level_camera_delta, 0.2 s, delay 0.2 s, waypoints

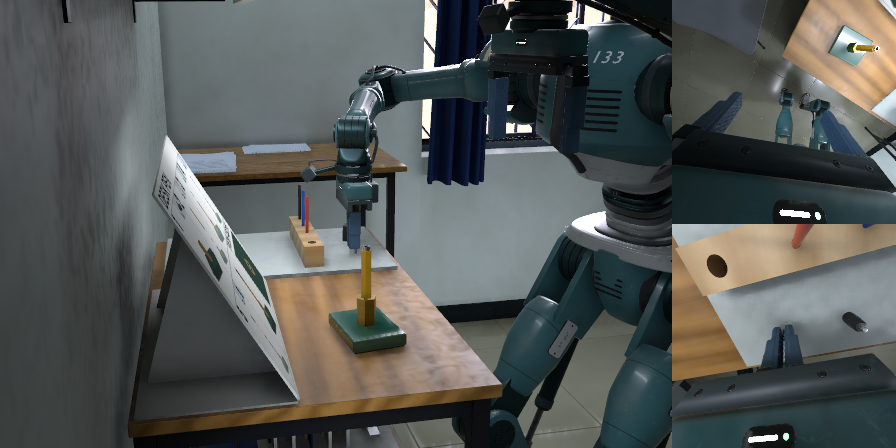R 30 406 1313, 0 100 0, -19 0 98, 5. L 229 131 842, 0 100 0, -47 0 88, 110. Base. Camera 439, 0 27 96, 100 1 0

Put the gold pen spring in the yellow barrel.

R500450480500499500496 L500500500 B500500500
